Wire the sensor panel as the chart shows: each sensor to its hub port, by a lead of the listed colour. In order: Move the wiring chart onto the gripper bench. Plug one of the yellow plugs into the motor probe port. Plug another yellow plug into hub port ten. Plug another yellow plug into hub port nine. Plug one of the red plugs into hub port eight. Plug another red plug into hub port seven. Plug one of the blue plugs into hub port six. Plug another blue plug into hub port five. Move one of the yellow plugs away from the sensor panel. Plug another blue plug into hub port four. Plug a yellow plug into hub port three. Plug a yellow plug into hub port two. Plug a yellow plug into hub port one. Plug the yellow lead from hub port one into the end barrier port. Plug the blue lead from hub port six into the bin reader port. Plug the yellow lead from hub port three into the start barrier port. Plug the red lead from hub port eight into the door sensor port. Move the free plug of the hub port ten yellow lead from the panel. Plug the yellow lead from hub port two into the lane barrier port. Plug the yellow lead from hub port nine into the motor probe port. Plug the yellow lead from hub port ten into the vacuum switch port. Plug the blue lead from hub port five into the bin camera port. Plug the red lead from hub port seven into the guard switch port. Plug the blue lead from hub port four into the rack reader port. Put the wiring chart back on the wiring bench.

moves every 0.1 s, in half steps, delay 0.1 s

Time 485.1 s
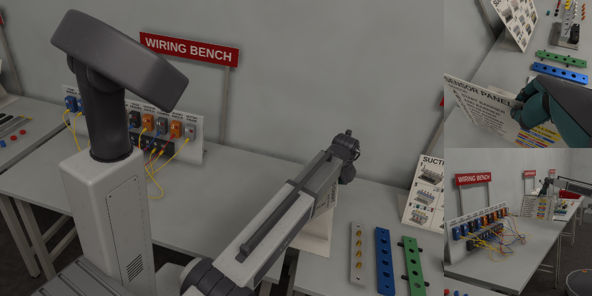C536 R617702496473574562581552473000t516539621i525551620m504552622r487552620l473552607e590656452

hold
R502498500502500502500
R502496500504498504500
R504486500507494508500
R504474500509492511500
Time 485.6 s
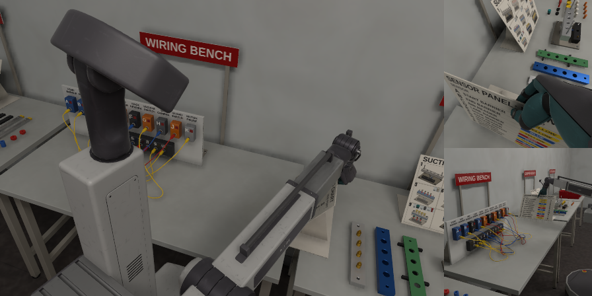C536 R617701497472573563581553474000t515540621i519552620m503552622r486552620l472551607e591656451

R504464498511490511500
R504454498511488511500
R504448498511490511500
R504446498509492509500
R504456498506494506500
